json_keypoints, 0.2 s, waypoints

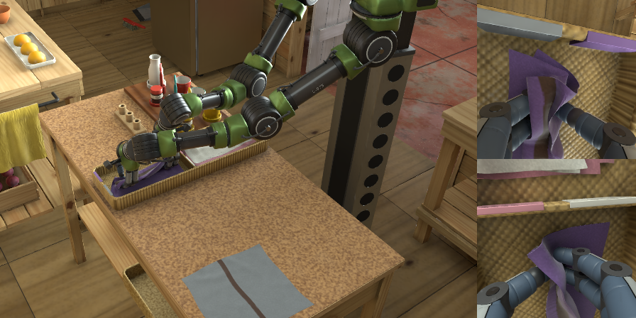R 640 30 28, 2 14 -99, -27 95 13, 0, tips 0 -5 142, 12 5 144, -12 6 145. L 796 70 28, 18 -20 -96, 26 -93 24, 0, tips 0 4 142, 12 -6 144, -12 -7 145. Base. Camera 986 1447 1183, -31 -73 -61, -93 36 3
{"right": {"points": [638.2, 12.7, 147.2, 642.7, 20.3, 27.1, 637.4, 39.4, 29.8], "thumb": [0.0, -5.1, 141.8], "index": [11.5, 5.4, 144.3], "middle": [-11.5, 6.3, 144.6]}, "left": {"points": [774.5, 93.9, 143.9, 798.4, 60.4, 30.7, 793.1, 79.0, 25.8], "thumb": [0.0, 3.9, 141.5], "index": [11.5, -6.2, 144.1], "middle": [-11.5, -6.8, 144.6]}, "base": [0.0, 0.0, 0.000]}

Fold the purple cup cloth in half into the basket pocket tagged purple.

{"right": {"points": [638.4, 13.6, 147.3, 643.0, 21.1, 27.2, 637.6, 40.2, 29.9], "thumb": [0.0, 0.9, 138.8], "index": [11.5, -0.5, 141.2], "middle": [-11.5, -0.8, 141.6]}, "left": {"points": [774.0, 94.0, 143.3, 797.9, 60.4, 30.2, 792.6, 79.1, 25.3], "thumb": [0.0, -2.1, 138.5], "index": [11.5, -0.2, 142.1], "middle": [-11.5, -0.8, 141.6]}, "base": [-0.1, 0.0, 0.000]}
